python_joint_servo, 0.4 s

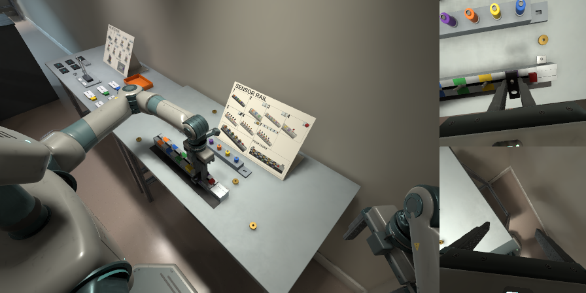R joints 105 71 -82 100 -81 111 -108, 525 -499 243, 0 0 -100, -65 -76 0, 128. L joints 86 29 -86 116 87 -93 86, 516 87 60, 0 0 -100, 0 -100 0, 29. Torso joints 657. Base. Camera 174 -387 814, 48 51 -71, 71 -70 -1
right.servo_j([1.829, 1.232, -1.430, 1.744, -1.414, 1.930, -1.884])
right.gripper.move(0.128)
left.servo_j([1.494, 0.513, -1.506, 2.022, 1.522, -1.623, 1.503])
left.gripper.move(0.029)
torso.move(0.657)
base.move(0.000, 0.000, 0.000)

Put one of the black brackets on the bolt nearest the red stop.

left.servo_j([1.494, 0.514, -1.506, 2.023, 1.523, -1.624, 1.503])
left.gripper.move(0.044)
